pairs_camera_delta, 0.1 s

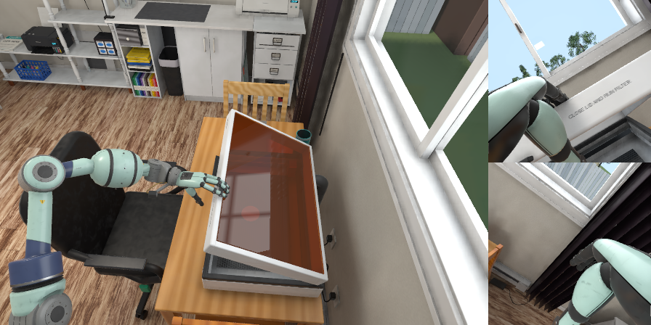R -102 395 378, -3 68 73, 100 7 -3, 96, tips 15 -12 123, 21 106 124, 4 106 125, -13 107 122. L -109 125 1018, 62 64 45, -76 36 54, 96, tips 15 12 123, 21 -105 124, 4 -107 125, -12 -107 122. Camera 1173, 3 -68 -74

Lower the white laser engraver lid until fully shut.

R: position x=+0 y=+0 z=+0 | L: position x=-25 y=+25 z=+34 rotation rx=+1.2 ry=-1.8 rz=+4.5 thumb thumb_x=+0 thumb_y=+0 thumb_z=+0 index index_x=+0 index_y=-3 index_z=-1 middle middle_x=+0 middle_y=+0 middle_z=+0 ring ring_x=+0 ring_y=+1 ring_z=+0
